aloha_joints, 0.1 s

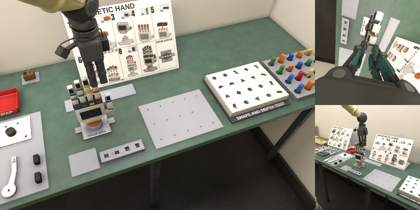R joints 146 -11 -26 106 30 -50 35, 708 -359 236, 0 0 -100, 95 30 0, 18. Torso joints 604. Base. Camera 185 -496 751, 62 -5 -78, -6 -100 2
[2.540, -0.190, -0.450, 1.847, 0.532, -0.864, 0.613, 0.16, 0.604, 0.000, 0.000, 0.000]

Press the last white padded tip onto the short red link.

[2.538, -0.191, -0.449, 1.849, 0.533, -0.860, 0.613, 0.25, 0.604, 0.000, 0.000, 0.000]
